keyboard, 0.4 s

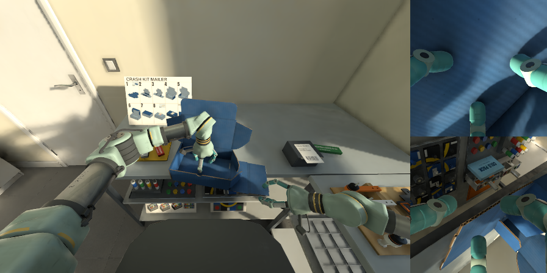R 245 549 255, -66 61 43, -56 -79 26, 50, tips 0 -33 147, 28 17 147, -28 16 147. L -10 544 411, -1 100 0, -77 -1 64, 63, tips 0 43 146, 37 -15 145, -30 -19 145. Base. Head 0 42. Camera 1410, 0 67 74, 100 0 0

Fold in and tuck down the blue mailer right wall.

L> d6 f1 w5 q2 z3
